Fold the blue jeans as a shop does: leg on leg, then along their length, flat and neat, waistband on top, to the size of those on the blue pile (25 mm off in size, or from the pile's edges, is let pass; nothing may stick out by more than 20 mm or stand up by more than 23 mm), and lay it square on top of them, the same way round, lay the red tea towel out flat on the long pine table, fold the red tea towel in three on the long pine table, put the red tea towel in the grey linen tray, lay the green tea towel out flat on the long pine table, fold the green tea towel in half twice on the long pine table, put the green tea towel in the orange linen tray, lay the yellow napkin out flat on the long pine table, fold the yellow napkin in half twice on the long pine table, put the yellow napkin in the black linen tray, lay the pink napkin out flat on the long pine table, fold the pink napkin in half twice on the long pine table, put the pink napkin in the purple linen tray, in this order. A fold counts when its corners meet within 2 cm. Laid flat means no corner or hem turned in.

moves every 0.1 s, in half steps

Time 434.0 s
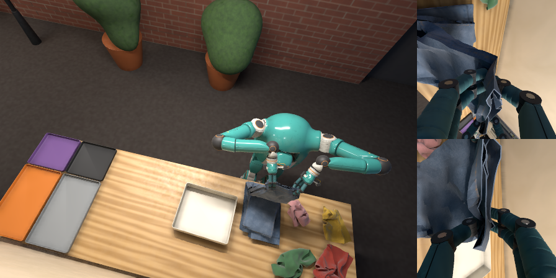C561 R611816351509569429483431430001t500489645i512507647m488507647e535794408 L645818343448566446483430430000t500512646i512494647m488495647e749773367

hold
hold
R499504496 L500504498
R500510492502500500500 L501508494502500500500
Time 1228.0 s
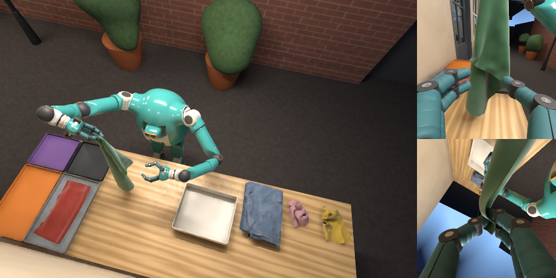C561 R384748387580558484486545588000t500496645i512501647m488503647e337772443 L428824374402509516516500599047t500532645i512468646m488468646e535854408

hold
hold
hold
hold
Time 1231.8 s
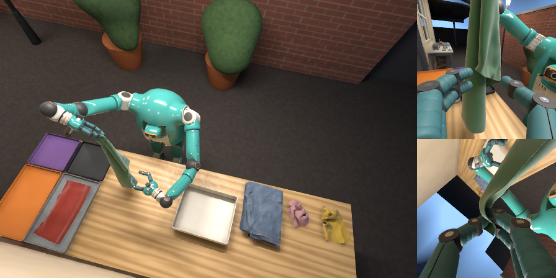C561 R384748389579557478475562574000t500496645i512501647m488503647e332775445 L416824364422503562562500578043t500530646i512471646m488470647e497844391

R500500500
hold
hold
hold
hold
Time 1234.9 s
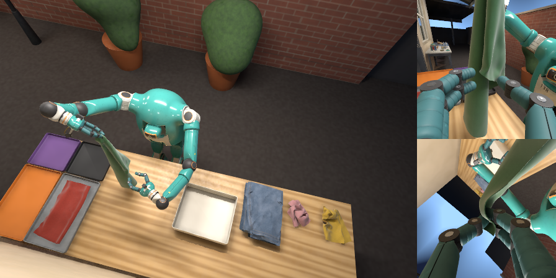C561 R384748389579557478475562574000t500496645i512501647m488503647e332775445 L411823363423503564564500577031t500524645i512475646m488477646e490840389

L468496502500506500500t500496500i500502500m500503500
L466496505500504500500t500493498i500505499m500506499
L468496512498504501500t500501500i500500501m500499500
L472498518t500503501
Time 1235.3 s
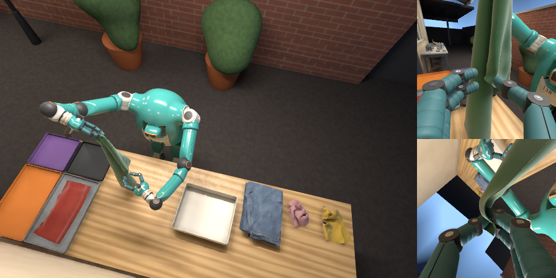C561 R384748389579557478475562574000t500496645i512501647m488503647e332775445 L404822364426503567567500574022t500519644i512479646m488481646e482836389

L479498524500500500500i500498501
L489502528
L497502530
L502500531
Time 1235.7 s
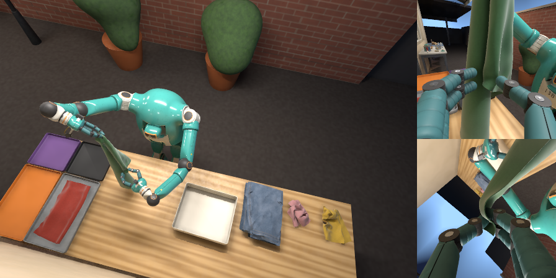C561 R384748389579557478475562574000t500496645i512501647m488503647e332775445 L400823370426504567567501574029t500523645i512477647m488478646e485841390

L504500530
L503500526
L501500520e519510503
L502500514
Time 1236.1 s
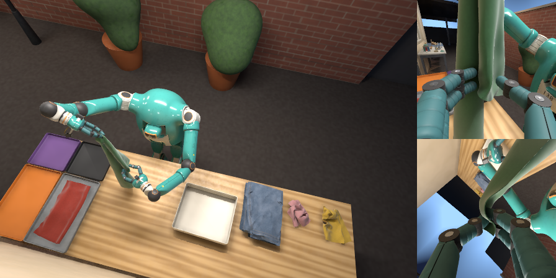C561 R384748389579557478475562574000t500496645i512501647m488503647e332775445 L401823376426504567567500574029t500523645i512477647m488478646e490845391

L502500508
hold
hold
hold
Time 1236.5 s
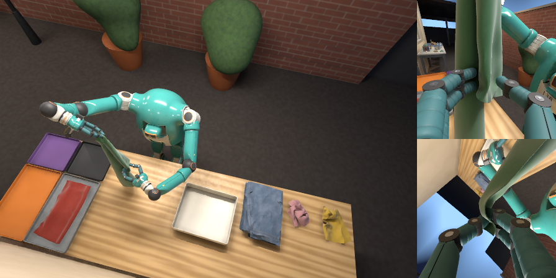C561 R384748389579557478475562574000t500496645i512501647m488503647e332775445 L401823377426503567567500574029t500523645i512477647m488478646e491846391

hold
hold
hold
hold
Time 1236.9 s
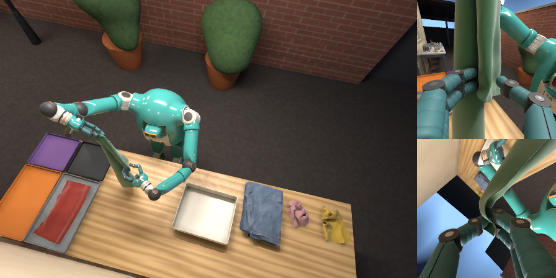C561 R384748389579557478475562574000t500496645i512501647m488503647e332775445 L401823377426503567567500574029t500523645i512477647m488478646e490846391

hold
hold
hold
hold
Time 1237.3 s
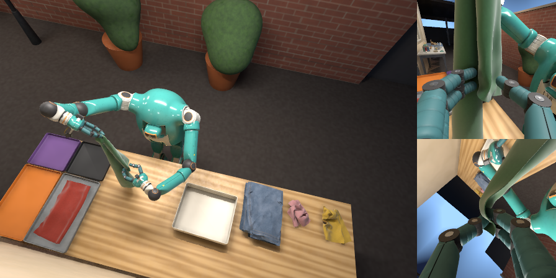C561 R384748389579557478475562574000t500496645i512501647m488503647e332775445 L401823377426503567567500574029t500523645i512477647m488478646e490846391

hold
hold
hold
hold
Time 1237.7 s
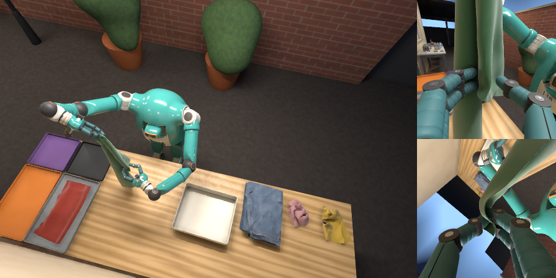C561 R384748389579557478475562574000t500496645i512501647m488503647e332775445 L401823377426503567567500574029t500523645i512477647m488478646e490846391

hold
hold
hold
hold
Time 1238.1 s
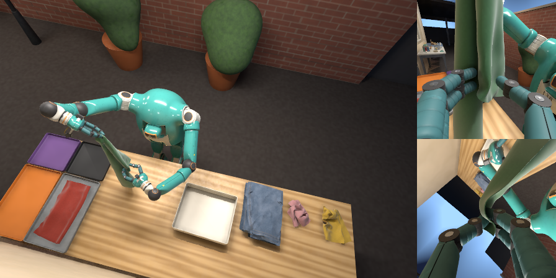C561 R384748389579557478475562574000t500496645i512501647m488503647e332775445 L401823377426503567567500574029t500523645i512477647m488478646e490846391

hold
hold
hold
hold
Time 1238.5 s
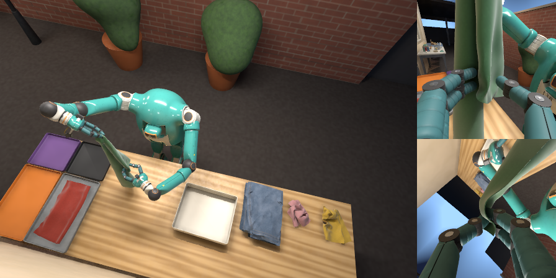C561 R384748389579557478475562574000t500496645i512501647m488503647e332775445 L401823377426503567567500574029t500523645i512477647m488478646e490846391

hold
hold
hold
hold
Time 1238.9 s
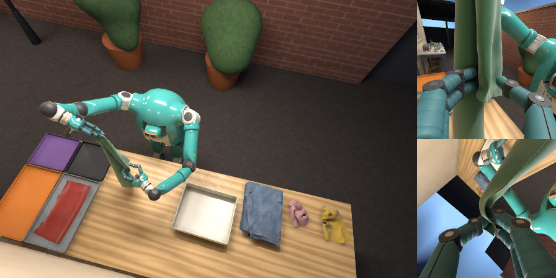C561 R384748389579557478475562574000t500496645i512501647m488503647e332775445 L401823377426503567567500574029t500523645i512477647m488478646e490846391

hold
hold
hold
hold
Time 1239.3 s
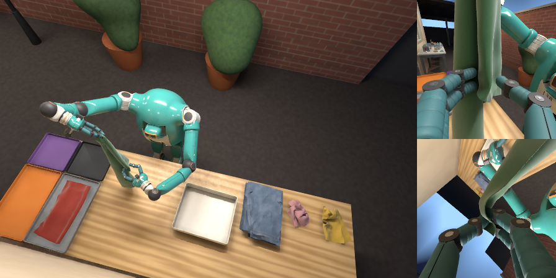C561 R384748389579557478475562574000t500496645i512501647m488503647e332775445 L401823377426503567567500574029t500523645i512477647m488478646e490846391

hold
hold
hold
hold
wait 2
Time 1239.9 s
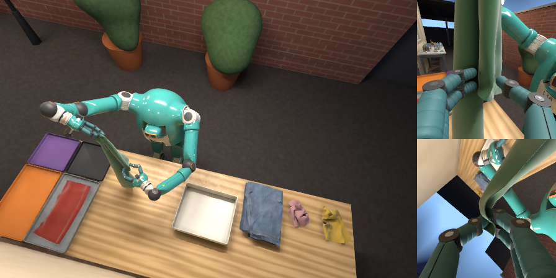C561 R384748389579557478475562574000t500496645i512501647m488503647e332775445 L401823377426503567567500574029t500523645i512477647m488478646e490846391

Lt500498500i500503500m500502500
Lt500495500i500505500m500504500
Li500505500
Lt500495500i500505500m500504500
